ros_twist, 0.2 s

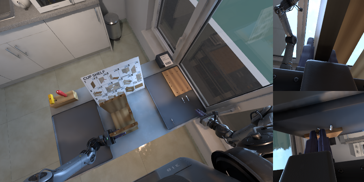R 152 -519 52, 77 0 -64, 2 100 2, 6. L 247 60 128, 0 -100 2, 100 0 0, 20. Base. Camera 209 -21 969, 30 -13 -94, -40 -92 0

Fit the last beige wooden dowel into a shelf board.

right_twist: {linear: {x: 0.151, y: 0.092, z: 0.023}, angular: {x: 0.39, y: -0.04, z: -0.17}}
right_gripper: {position: 0.005}
left_twist: {linear: {x: 0.000, y: 0.000, z: 0.000}, angular: {x: 0.00, y: 0.00, z: 0.00}}
left_gripper: {position: 0.000}
cmd_vel: {linear: {x: 0.000, y: 0.000}, angular: {z: 0.00}}
